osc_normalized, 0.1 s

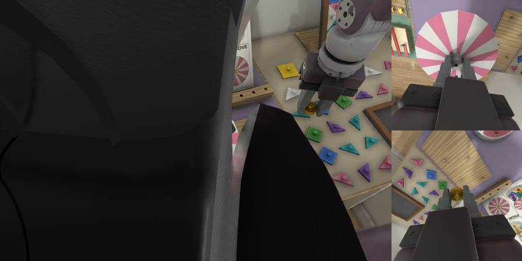R 394 -221 1010, 0 0 -100, 50 86 0, 28. L 402 34 1036, 0 1 -100, -1 -100 -1, 25. Base. Camera 149 109 1469, 49 -16 -86, -31 -95 0

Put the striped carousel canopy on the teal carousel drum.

[0.000, 0.000, 0.000, 0.000, 0.000, 0.000, 0.62, -0.070, -0.053, -0.003, 0.000, 0.000, 0.000, 0.68, 0.000, 0.000, 0.000]
